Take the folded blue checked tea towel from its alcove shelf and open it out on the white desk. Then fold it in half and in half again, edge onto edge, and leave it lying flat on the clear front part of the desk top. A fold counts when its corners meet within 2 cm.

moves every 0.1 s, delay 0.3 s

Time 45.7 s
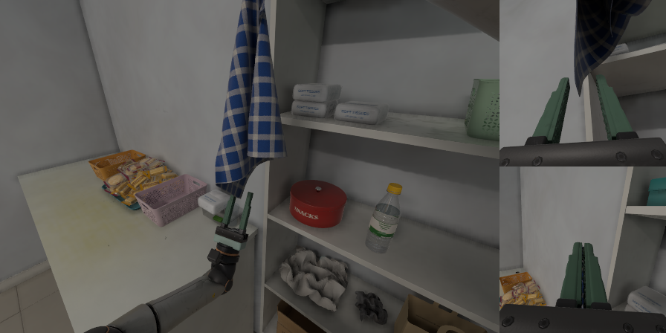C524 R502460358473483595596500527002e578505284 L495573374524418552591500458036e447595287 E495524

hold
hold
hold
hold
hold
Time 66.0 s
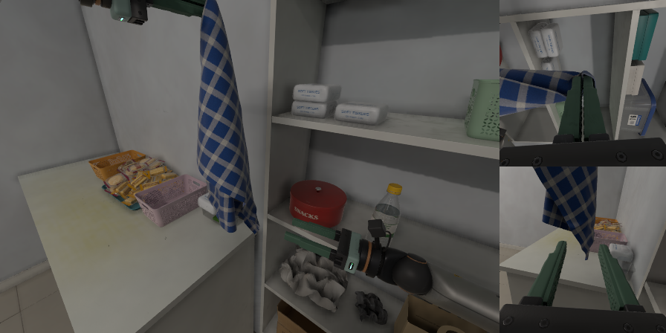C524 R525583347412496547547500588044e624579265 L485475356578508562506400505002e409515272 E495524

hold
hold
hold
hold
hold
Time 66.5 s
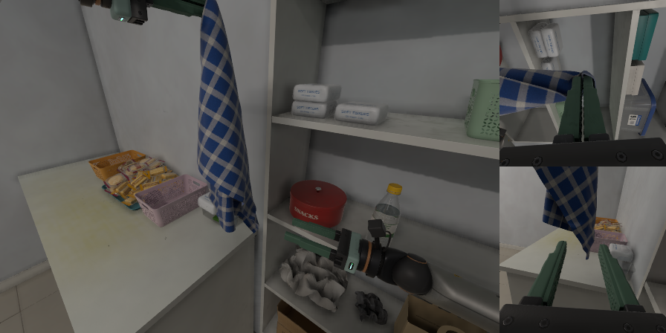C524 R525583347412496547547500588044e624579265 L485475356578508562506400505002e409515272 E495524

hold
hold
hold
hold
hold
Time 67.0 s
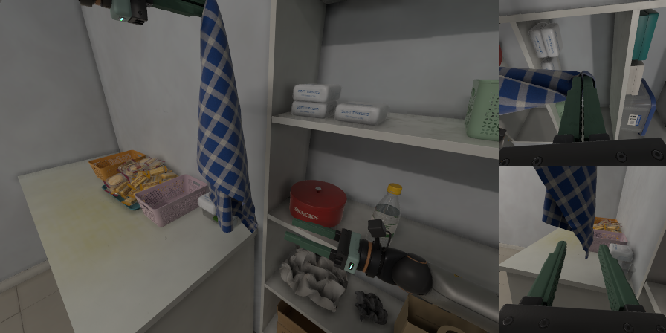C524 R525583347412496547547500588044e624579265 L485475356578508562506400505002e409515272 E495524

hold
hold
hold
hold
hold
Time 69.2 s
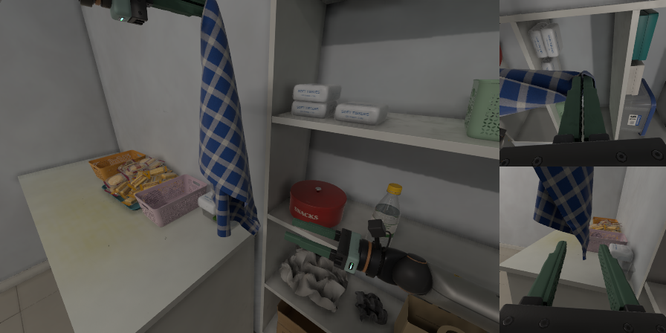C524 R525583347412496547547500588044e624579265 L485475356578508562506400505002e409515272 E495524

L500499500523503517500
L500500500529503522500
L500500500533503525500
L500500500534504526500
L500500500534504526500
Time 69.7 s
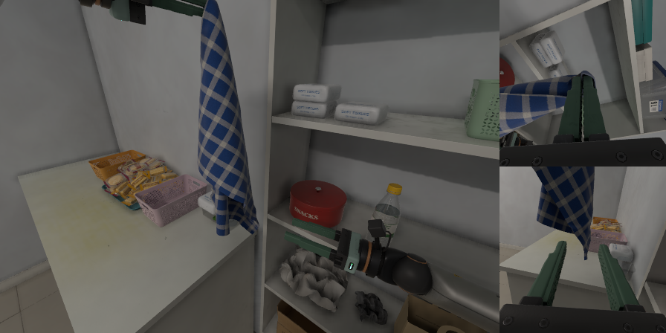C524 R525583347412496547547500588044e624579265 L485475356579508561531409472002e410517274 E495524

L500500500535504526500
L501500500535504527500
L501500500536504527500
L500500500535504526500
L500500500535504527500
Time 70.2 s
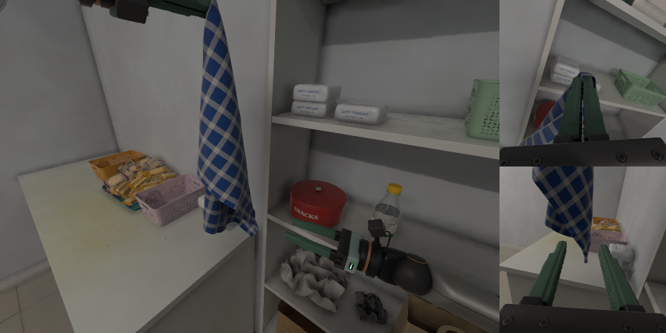C524 R525583347412496547547500588044e624579265 L485475356579508561560468427002e411520277 E495524

L500500500535504527500
L500500500535504526500
L500500500534504525500
L500500500531503524500
L501500500526502520500
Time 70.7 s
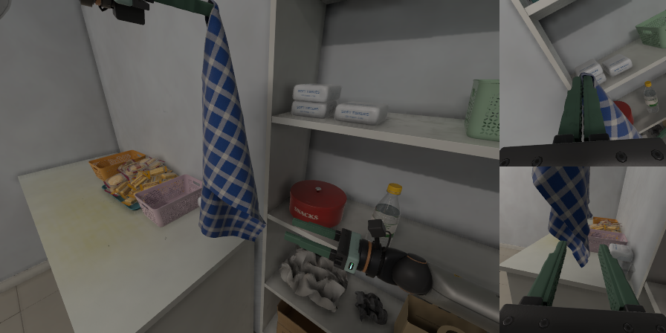C524 R525583347412496547547500588044e624579265 L485475356579508561550549429002e411522279 E495524

L501500499518502514500
L500502499509501508500
R499501499 L499504499500500503500
R498503498 L498506499495499500500
R498504497 L497508498492499499500
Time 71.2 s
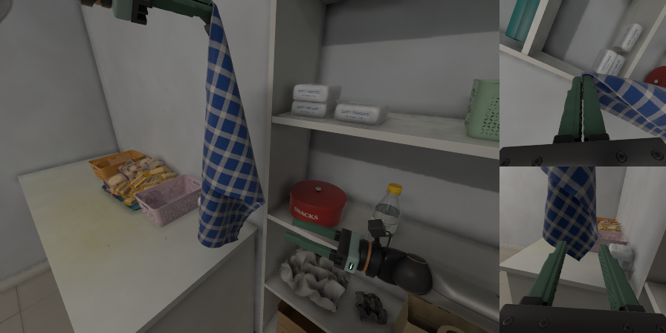C524 R525583347412496547547500588044e624579265 L485475356578509562526586455002e412523280 E495524

R499506496 L497510497490498499500
R499507495 L497512497488498500500
R498507495 L496514497487497500500
R497507495 L496515497486496500500
R497508495500501500500 L496514496486496500500
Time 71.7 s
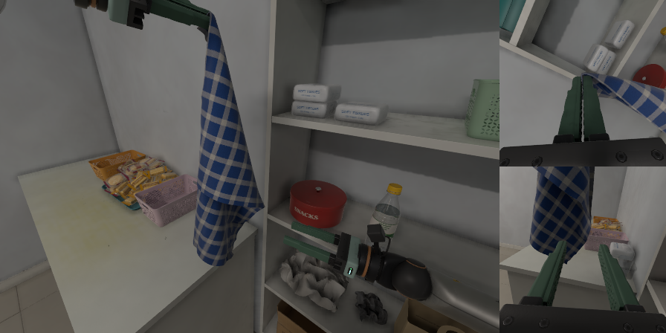C524 R524585345412496547547500588044e624581264 L484480354577518562528577443002e411522278 E495524

R498508495 L497514496485496500500
R498508495 L496513497486495500500
R498508495 L497513497486495500500
R498508495 L497513497486494499500e502493495
R498508495 L497513497486494499500e502493495
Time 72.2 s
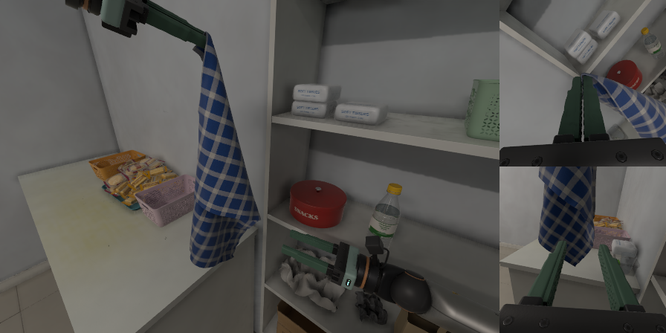C524 R523590343412496548548500588044e624584262 L481488353572534560533559427002e411520277 E495524

R497508495 L496512497487494500500
R497508495 L497512497487494500500
R498508495 L497511497487493500500
R498508494 L497511497486492500500
R498508495 L498511497487492500500
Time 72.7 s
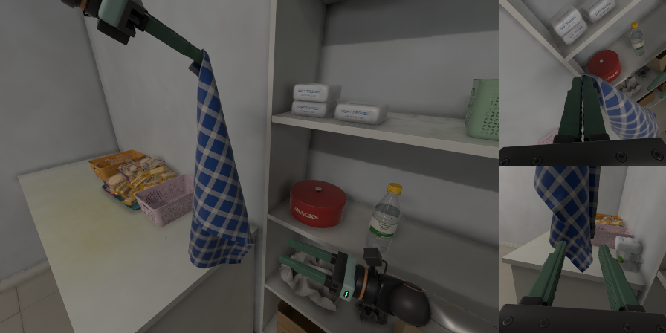C524 R521594340412496548548500588044e623587260 L480495351566548558543539418002e412516275 E495524

R498508495 L498510498488492500500
R498508495 L497511498487492500500
R498508495 L497510497487492501500
R497508495 L497509498488491501500
R497508495500501500500 L498509498488491501500
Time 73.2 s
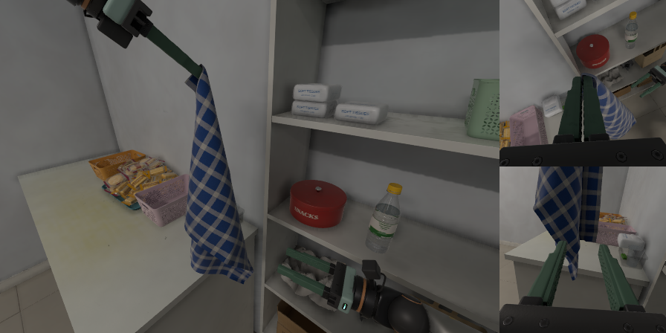C524 R520598337412496548548500588044e623590258 L478501350558562553555518419002e417513275 E495524

R498508494 L498509498488491500500
R498508495 L498508498489490501500
R498508495 L498507498489490501500
R498508495 L498506498489490500500
R498508495 L499506498491490498500
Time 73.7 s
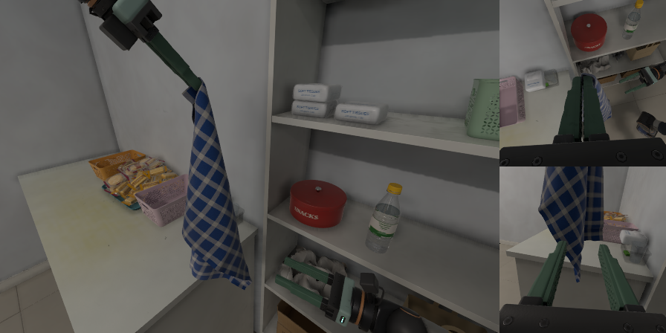C524 R519602334413496549549500587044e622594256 L477506349549574546569500427002e423510275 E495524

R497508495 L499506498494489496500
R497508495 L498506499495489495500
R498508495 L498505499495490495500
R498508495 L499504499495491495500
R498507495 L500503499495491495500
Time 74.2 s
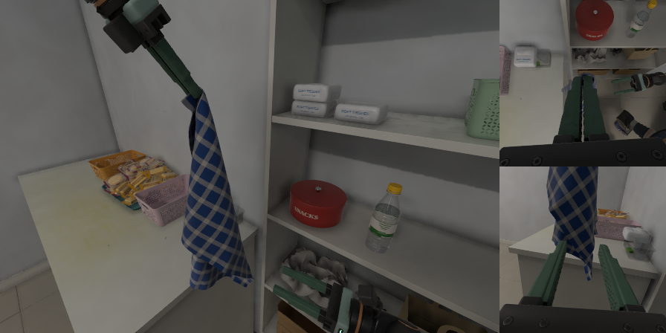C524 R518607331413496549549500587044e620597253 L476509348544579544581487443002e424509275 E495524

R498506496 L499502500496492496500
R498505497 L499502500497494497500
R499503498 L500501500498495498500
R500502498 L500500500499497498500
hold
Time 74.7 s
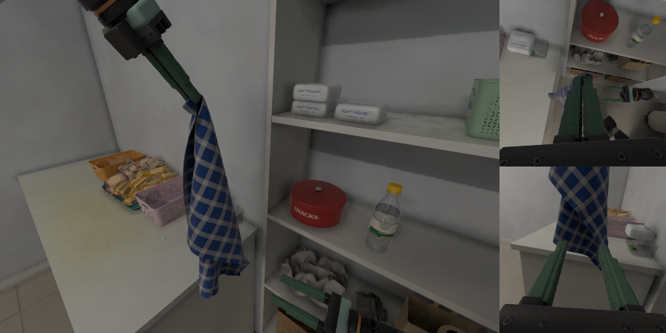C524 R517610329413496549549500587044e619599251 L476511347543579544587476458002e422510275 E495524

hold
R499500500
hold
hold
hold
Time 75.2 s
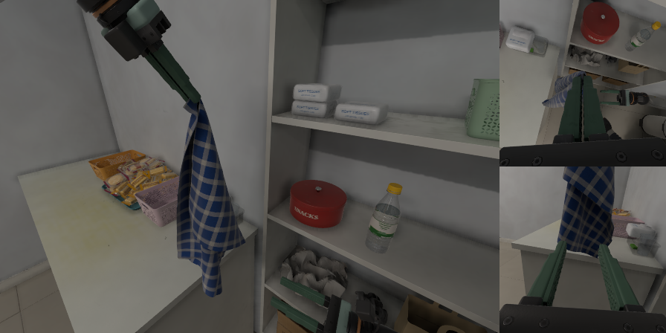C524 R517611329413496549549500587044e619600251 L476511347543578545588474460002e422510275 E495524

hold
hold
hold
hold
hold
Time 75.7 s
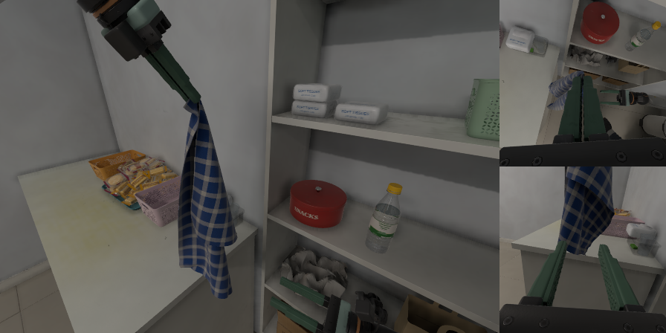C524 R517611329413496549549500587044e619600251 L476511347543578545588474460002e422510275 E495524

hold
hold
hold
hold
hold
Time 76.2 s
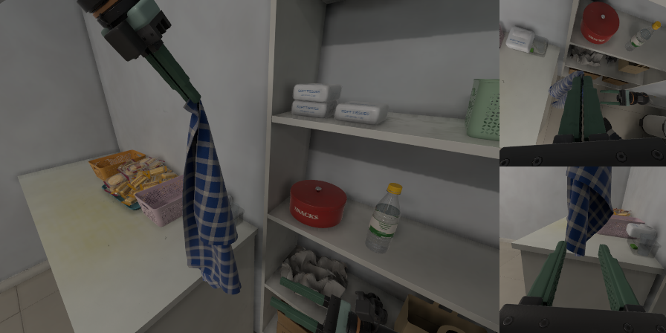C524 R517611329413496549549500587044e619600251 L476511347543578545588474460002e422510275 E495524

hold
hold
hold
hold
hold
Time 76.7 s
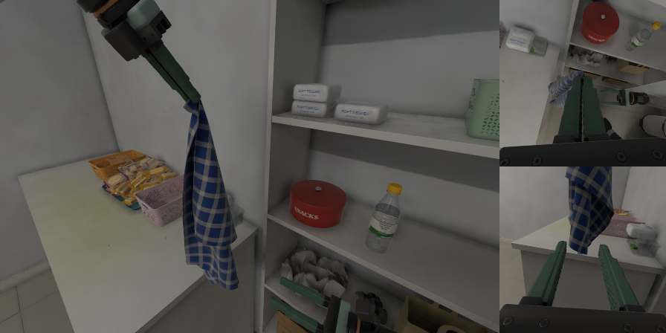C524 R517611329413496549549500587044e619600251 L476511347543578545588474460002e422510275 E495524

hold
hold
hold
hold
hold
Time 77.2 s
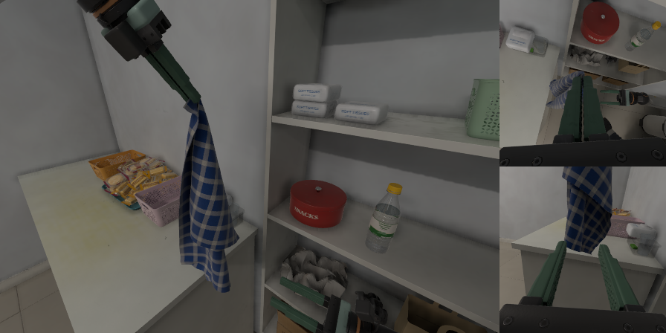C524 R517611329413496549549500587044e619600251 L476511347543578545588474460002e422510275 E495524

hold
hold
hold
hold
hold
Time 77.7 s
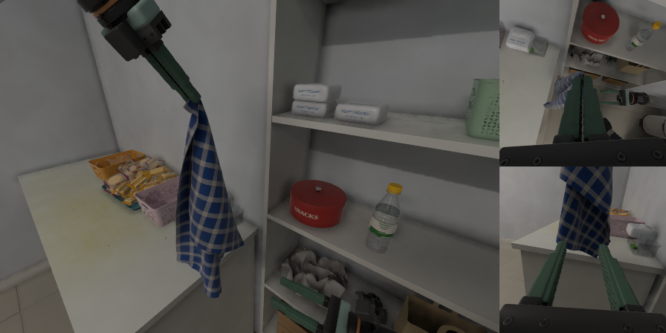C524 R517611329413496549549500587044e619600251 L476511347543578545588474460002e422510275 E495524

hold
hold
hold
hold
hold
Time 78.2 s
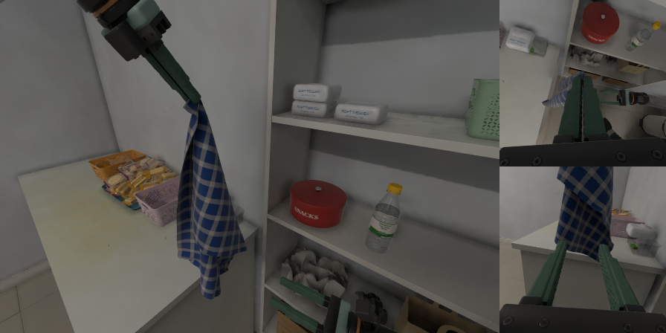C524 R517611329413496549549500587044e619600251 L476511347543578545588474460002e422510275 E495524

hold
hold
hold
hold
hold
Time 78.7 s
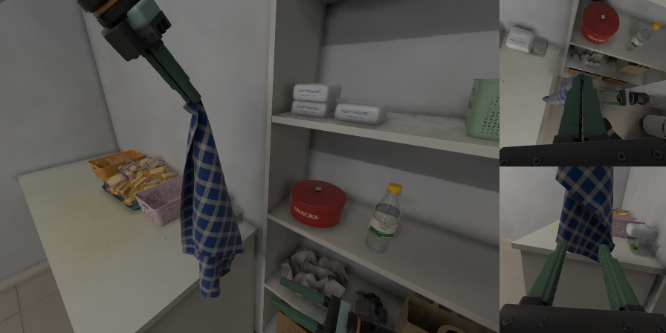C524 R517611329413496549549500587044e619600251 L476511347543578545588474460002e422510275 E495524

hold
hold
hold
hold
hold
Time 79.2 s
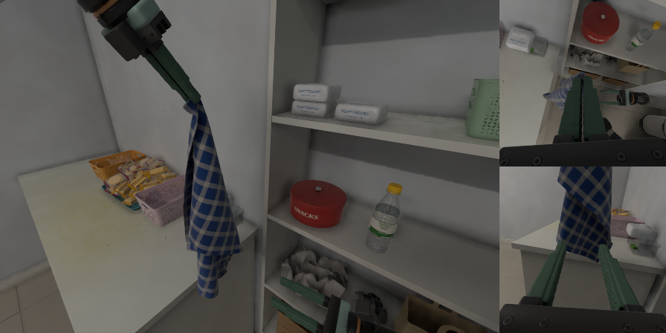C524 R517611329413496549549500587044e619600251 L476511347543578545588474460002e422510275 E495524

hold
hold
hold
hold
hold
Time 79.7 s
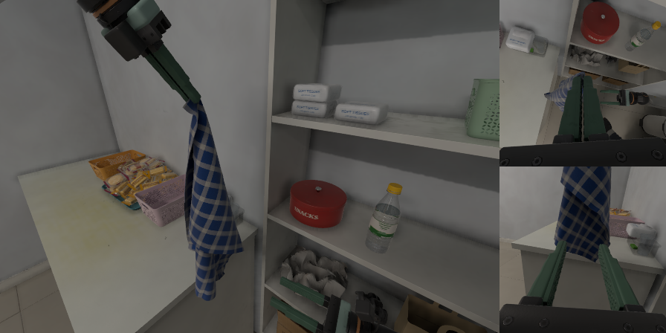C524 R517611329413496549549500587044e619600251 L476511347543578545588474460002e422510275 E495524

hold
hold
hold
hold
hold
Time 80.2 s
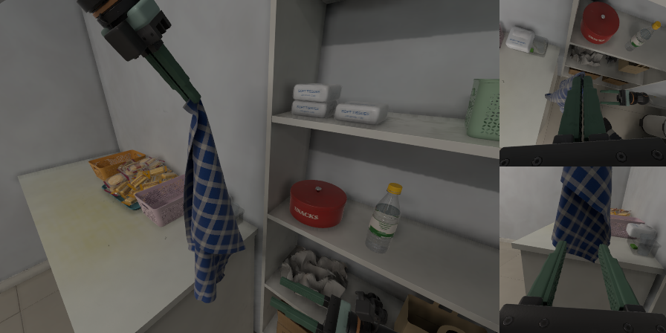C524 R517611329413496549549500587044e619600251 L476511347543578545588474460002e422510275 E495524

hold
hold
hold
hold
hold
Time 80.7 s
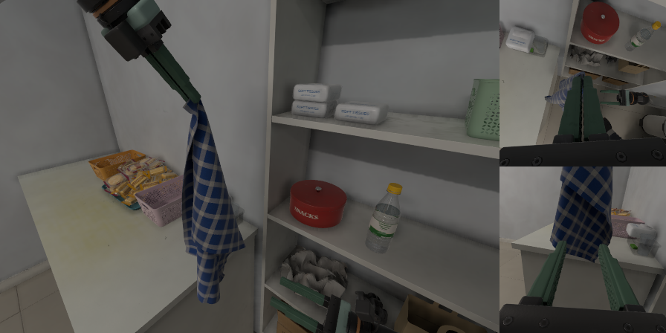C524 R517611329413496549549500587044e619600251 L476511347543578545588474460002e422510275 E495524

hold
hold
hold
hold
hold
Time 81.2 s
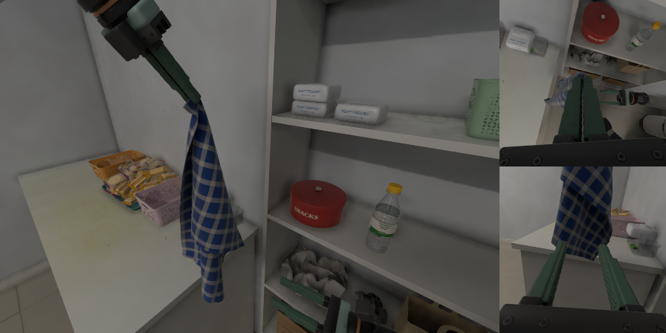C524 R517611329413496549549500587044e619600251 L476511347543578545588474460002e422510275 E495524

hold
hold
hold
hold
hold
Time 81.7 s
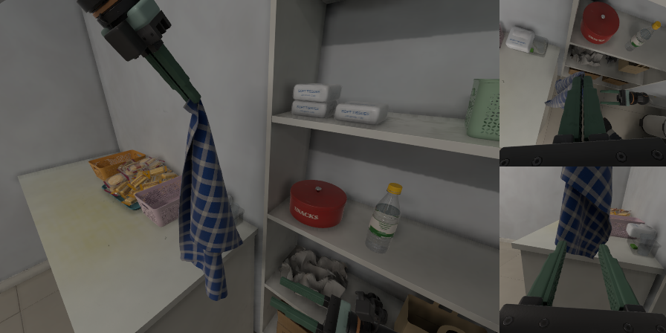C524 R517611329413496549549500587044e619600251 L476511347543578545588474460002e422510275 E495524

hold
hold
hold
hold
hold
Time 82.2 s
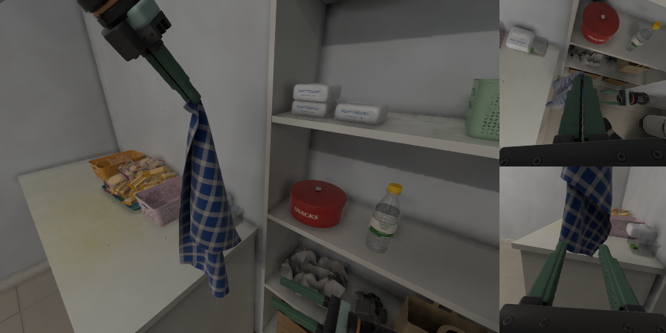C524 R517611329413496549549500587044e619600251 L476511347543578545588474460002e422510275 E495524

hold
hold
hold
hold
hold
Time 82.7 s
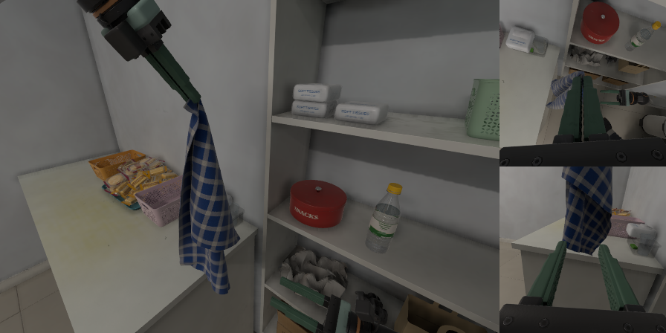C524 R517611329413496549549500587044e619600251 L476511347543578545588474460002e422510275 E495524

hold
hold
hold
hold
hold
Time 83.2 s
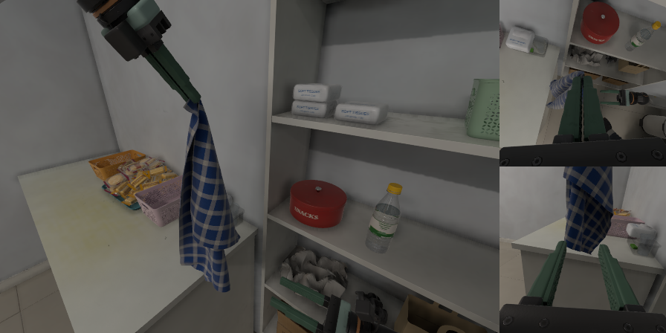C524 R517611329413496549549500587044e619600251 L476511347543578545588474460002e422510275 E495524

hold
hold
hold
hold
hold
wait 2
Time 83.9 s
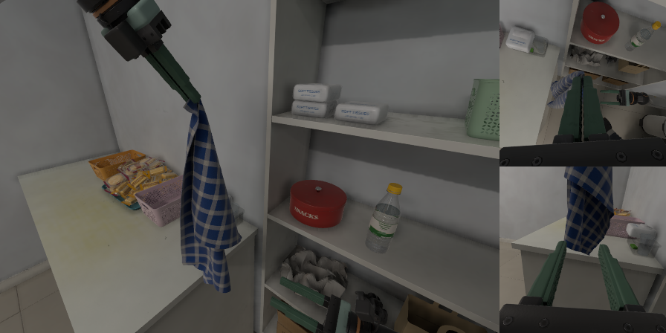C524 R517611329413496549549500587044e619600251 L476511347543578545588474460002e422510275 E495524

hold
hold
hold
hold
hold
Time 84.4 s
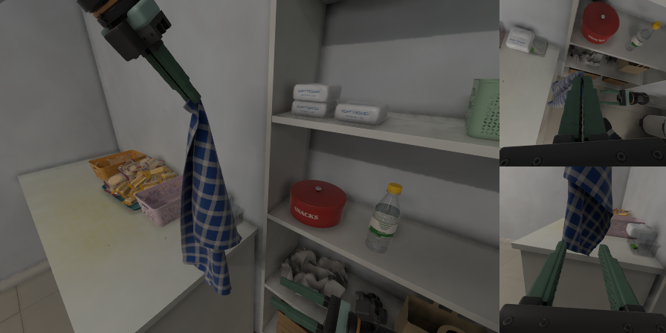C524 R517611329413496549549500587044e619600251 L476511347543578545588474460002e422510275 E495524

hold
hold
hold
hold
hold
